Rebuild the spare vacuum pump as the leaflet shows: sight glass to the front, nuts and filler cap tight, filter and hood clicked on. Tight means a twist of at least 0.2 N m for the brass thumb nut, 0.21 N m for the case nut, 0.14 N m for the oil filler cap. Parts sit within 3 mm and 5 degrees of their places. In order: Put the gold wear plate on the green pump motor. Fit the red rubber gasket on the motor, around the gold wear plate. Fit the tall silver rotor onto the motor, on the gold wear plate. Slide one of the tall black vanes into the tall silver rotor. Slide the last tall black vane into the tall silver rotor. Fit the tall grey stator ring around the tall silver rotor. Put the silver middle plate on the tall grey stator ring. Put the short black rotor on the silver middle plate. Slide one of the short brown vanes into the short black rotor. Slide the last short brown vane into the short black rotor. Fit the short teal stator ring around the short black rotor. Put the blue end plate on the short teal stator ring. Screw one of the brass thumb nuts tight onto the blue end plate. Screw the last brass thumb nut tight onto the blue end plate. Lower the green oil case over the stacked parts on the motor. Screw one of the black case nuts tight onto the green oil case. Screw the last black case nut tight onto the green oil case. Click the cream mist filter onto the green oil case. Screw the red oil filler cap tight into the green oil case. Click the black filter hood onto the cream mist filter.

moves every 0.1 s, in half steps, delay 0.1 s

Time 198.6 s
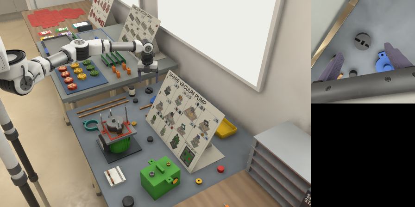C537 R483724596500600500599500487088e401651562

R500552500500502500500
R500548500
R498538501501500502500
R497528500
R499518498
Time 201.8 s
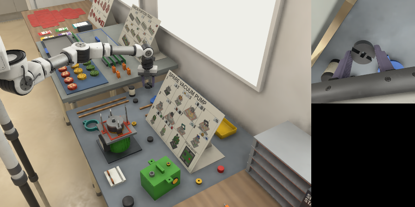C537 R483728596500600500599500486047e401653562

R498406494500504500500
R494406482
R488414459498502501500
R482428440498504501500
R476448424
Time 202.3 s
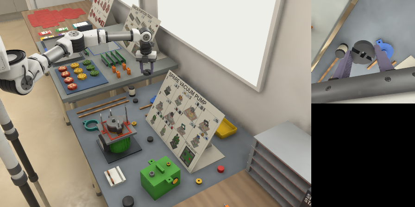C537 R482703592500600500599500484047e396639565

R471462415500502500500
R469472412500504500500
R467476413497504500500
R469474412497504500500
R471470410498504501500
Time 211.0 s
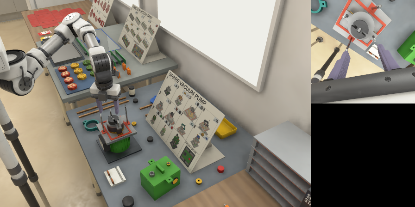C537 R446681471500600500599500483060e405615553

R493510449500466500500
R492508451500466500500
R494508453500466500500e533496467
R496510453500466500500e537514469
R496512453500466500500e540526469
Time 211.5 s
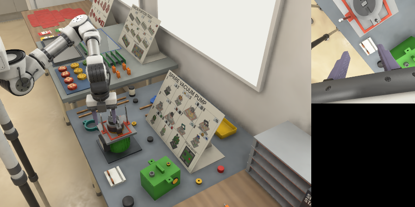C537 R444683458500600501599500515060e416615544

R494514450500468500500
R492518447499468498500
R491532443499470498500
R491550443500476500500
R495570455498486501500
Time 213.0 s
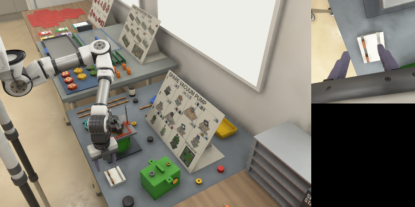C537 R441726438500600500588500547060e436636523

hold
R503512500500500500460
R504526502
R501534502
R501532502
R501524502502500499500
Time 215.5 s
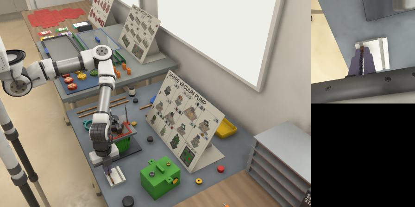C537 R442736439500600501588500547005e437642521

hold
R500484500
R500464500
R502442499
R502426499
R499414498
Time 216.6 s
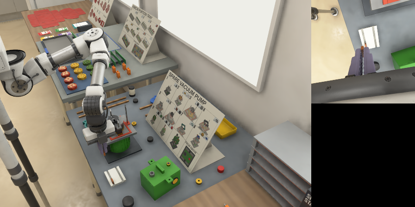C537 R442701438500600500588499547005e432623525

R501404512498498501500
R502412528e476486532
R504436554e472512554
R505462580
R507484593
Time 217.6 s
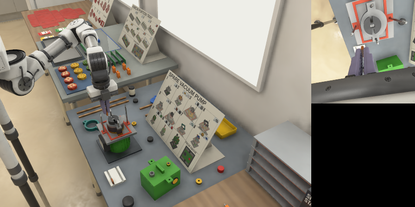C537 R444678472500600499588500548005e408622553

R503520567
R503536542
R502540520
R502536506
R503528500
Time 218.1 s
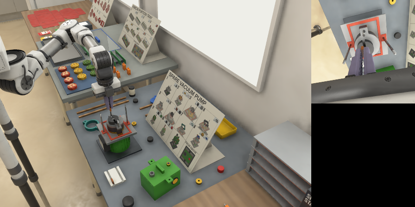C537 R444685485500600500588500547005e396626562

R502522499
R501520502
R501518502
R500512500
R500504500
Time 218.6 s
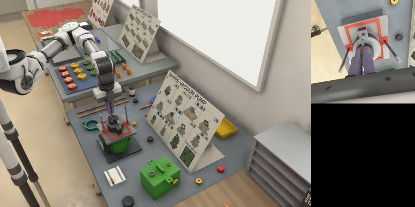C537 R445691486500600500588500548005e397629562

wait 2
R500500500
R500502500
R500504500
R500506500
hold
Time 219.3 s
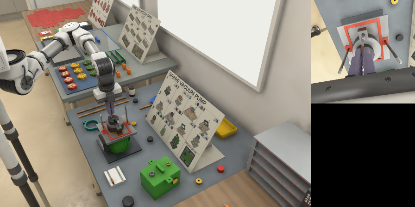C537 R445692486500600500588500548005e397629562

R500504500
hold
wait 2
R500502500
hold
R500502500
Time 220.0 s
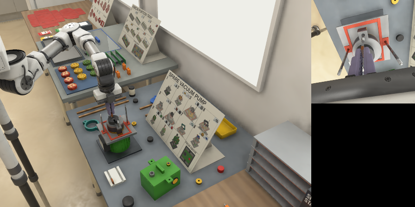C537 R445693486500600500588500548005e397630563

R502502499
R500502500
R500502500
hold
R500502500
R499504498
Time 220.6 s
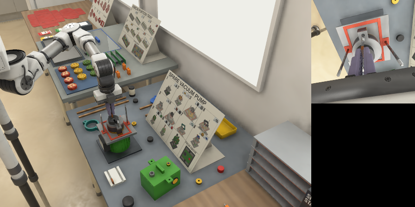C537 R445693485500600500588500548005e397630562

hold
hold
hold
R500504500
R500508500
R500508500
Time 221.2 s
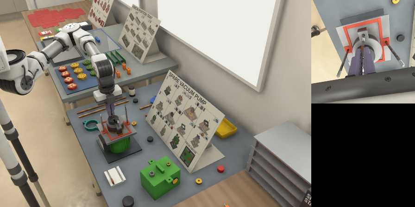C537 R445694485500600500588500548005e397630562

R500508500
R500508500
hold
R500502500
hold
hold
R500502500500500500515
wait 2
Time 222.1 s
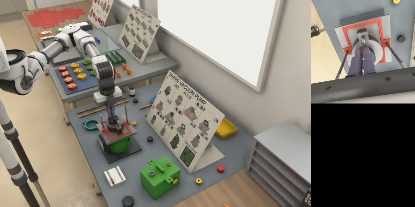C537 R445696485500600500588500548005e398631563

hold
hold
hold
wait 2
R500488500
R499468498
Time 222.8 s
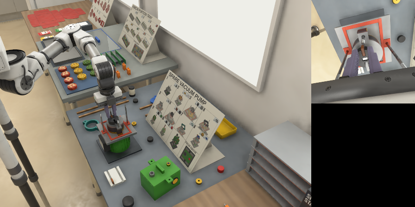C537 R445696485500600500588500548020e398631563

R499444496
R499432488
R501450460
R505478430
R506498412
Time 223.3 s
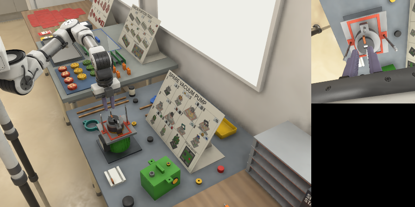C537 R444683481500600500588500548020e399624560

R506508408
R504510406
R506512405500502500500
R506514405
R506516405
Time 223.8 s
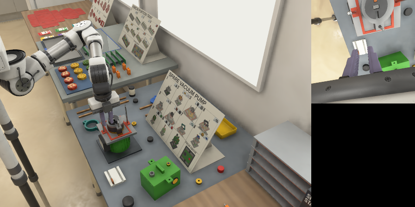C537 R446685457500600500588500547020e420621543

R507520407
R507526409
R506544422
R503564439
R502580464
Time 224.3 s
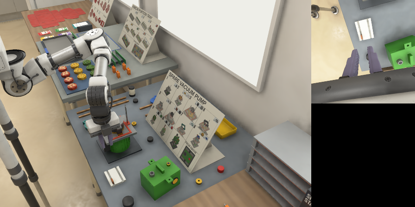C537 R448692432500600501588500547020e435623521

R500590486
R499594498
R501594502
R501590502
R500582503
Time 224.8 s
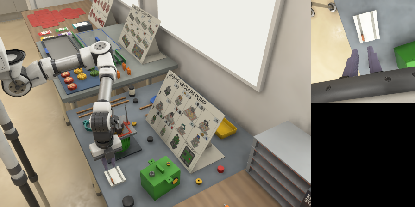C537 R448716427500600500588500547020e439635515

R500562503
R498540501
R500520500
hold
hold
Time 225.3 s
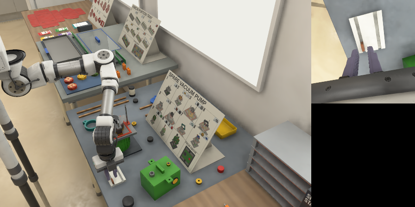C537 R448731428500600500588500547020e441643513

hold
R500508500
R498516501
R497518500
R499516498
R499514498
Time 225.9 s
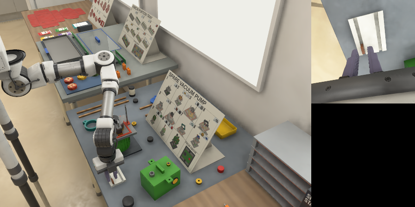C537 R447734428500600500588500547020e441645513

R497510500
R497506500
hold
hold
hold
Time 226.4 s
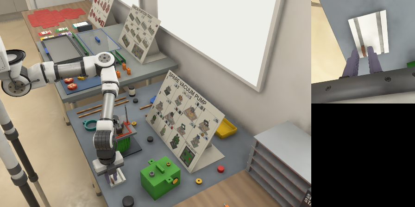C537 R447736428500600500588500547020e441646512

R503502500
hold
hold
hold
R500500500500500500480
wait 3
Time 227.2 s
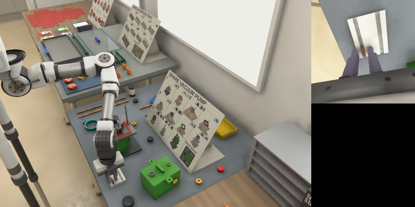C537 R447736428500600500588500547016e441646512

hold
hold
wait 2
R500484500
R502464499
R500440500
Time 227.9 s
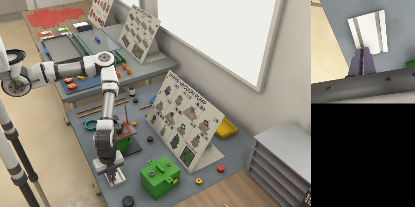C537 R448734428500600500588500547005e441645512

R500420500
R498408501e492456513
R498404501
R497404500
R497404500
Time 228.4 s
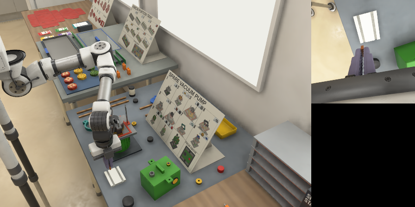C537 R447711428500600500588500547005e439634516

R497404500
R500402503
R502406513
R503414532
R505436558
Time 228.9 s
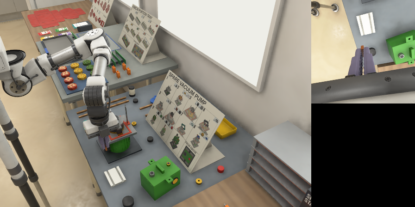C537 R447685430500600500588500547005e435621518

R506462581
R506486594
R504498595
R505502597
R508502597e443518572
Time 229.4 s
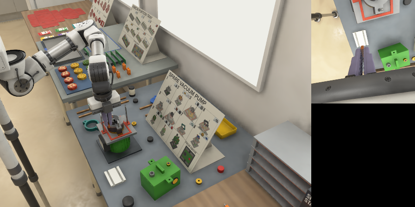C537 R448678452500600500588500547005e423618537

R506500594
R505502587
R501516568
R501532546
R502540523
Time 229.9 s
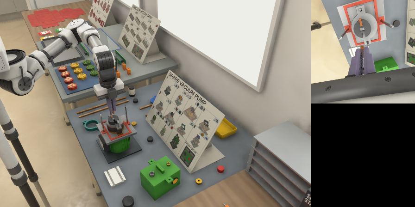C537 R449680475500600500588500547005e408623554

R500540507
R499532498
R499524498
R500520500
R500516500
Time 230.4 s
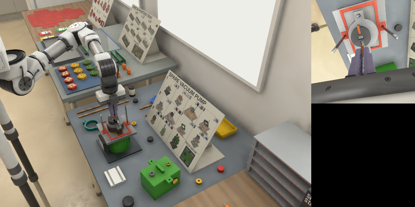C537 R450689476500600500588500547005e407627556

R500510500
hold
hold
hold
R501504502
R500508503
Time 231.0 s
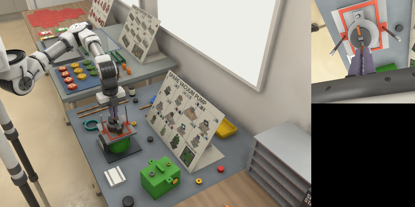C537 R450691476500600500588500547005e407628556

R498510501
R500508500
R500504500
R500502500
R500502500
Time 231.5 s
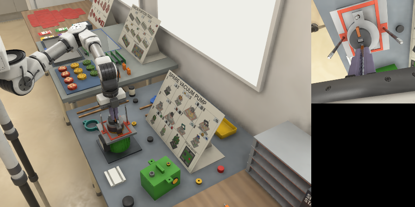C537 R449693477500600500588500547005e407629556

R500502500
hold
hold
R498500501
R498502501
R498502501
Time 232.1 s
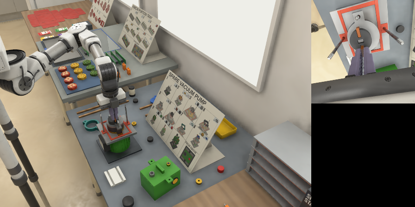C537 R449693477500600500588500547005e407629556

hold
R501502502
hold
R500504500
hold
R500504500
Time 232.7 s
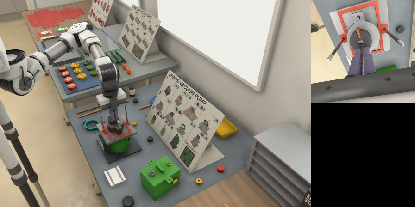C537 R449694477500600500588500547005e407629557

hold
R500502500
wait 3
R500502500
R499504498
R499506498
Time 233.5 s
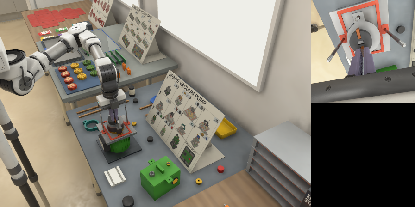C537 R449694477500600500588500547005e407630557

R500508500
R501506502
R501506502
R500504500
hold
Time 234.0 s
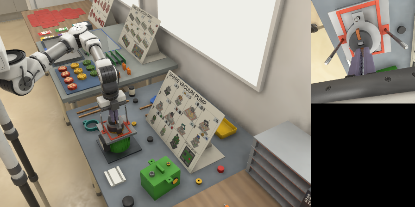C537 R449696477500600500588500547005e407630557

hold
R500502500500500500515
hold
hold
hold
hold
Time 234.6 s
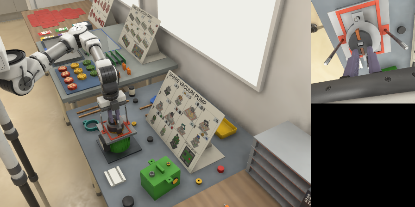C537 R449696477500600500588500547020e407631557

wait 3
R497484500
R498464501
R498440504
R496426512
R479442539500502500500e454484525
